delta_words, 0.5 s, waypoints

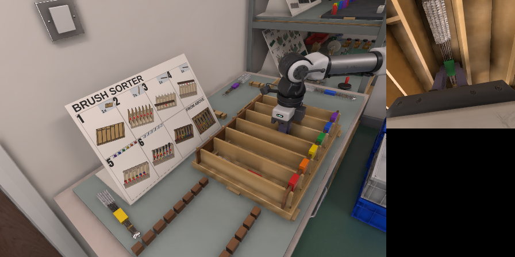R 239 454 558, 0 100 0, 66 0 75, 21. Base. Camera 1308, -6 58 81, 99 10 0

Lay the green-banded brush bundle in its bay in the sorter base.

R right 0 tipaway 0 open 15 B500500500
